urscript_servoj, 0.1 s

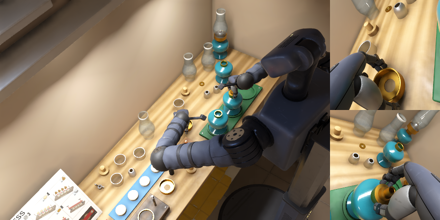R joints 53 42 -86 127 21 -106 114, 418 -168 154, 1 0 -100, 83 -56 0, 36, tips 16 20 124, 24 71 125, 6 72 125, -10 43 56, -22 42 51. L joints 55 32 -94 85 38 -33 35, 527 66 19, 0 0 -100, -75 66 0, 78, tips 16 -1 124, 23 -94 126, 6 -94 125, -10 -40 66, -22 -39 60. Torso joints 858. Base. Camera -246 708 1479, 50 -34 -79, -68 -73 -11
servoj([0.9192, 0.7323, -1.5048, 2.2192, 0.3735, -1.8489, 1.9843]) # right
rq_move(159) # right
set_thumb([0.016, 0.020, 0.124]) # right
set_index([0.024, 0.071, 0.125]) # right
set_middle([0.006, 0.072, 0.125]) # right
set_ring([-0.010, 0.043, 0.056]) # right
set_little([-0.022, 0.042, 0.051]) # right
servoj([0.9513, 0.5541, -1.6394, 1.4808, 0.6625, -0.5685, 0.6023]) # left
rq_move(47) # left
set_thumb([0.016, -0.001, 0.124]) # left
set_index([0.023, -0.094, 0.126]) # left
set_middle([0.006, -0.094, 0.125]) # left
set_ring([-0.010, -0.040, 0.066]) # left
set_little([-0.022, -0.039, 0.060]) # left
set_torso([0.858])
set_base([0.000, 0.000, 0.0000])

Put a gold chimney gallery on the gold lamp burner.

servoj([0.9184, 0.7327, -1.4995, 2.2189, 0.3808, -1.8591, 1.9876]) # right
rq_move(155) # right
set_thumb([0.015, 0.020, 0.124]) # right
set_index([0.025, 0.072, 0.125]) # right
set_middle([0.006, 0.074, 0.125]) # right
set_ring([-0.010, 0.042, 0.056]) # right
servoj([0.9559, 0.5543, -1.6441, 1.4810, 0.6713, -0.5634, 0.5919]) # left
rq_move(117) # left
set_thumb([0.015, -0.013, 0.124]) # left
set_index([0.023, -0.083, 0.126]) # left
set_middle([0.006, -0.082, 0.125]) # left
set_ring([-0.010, -0.040, 0.067]) # left
set_little([-0.021, -0.039, 0.060]) # left
set_base([0.000, 0.000, 0.0002])
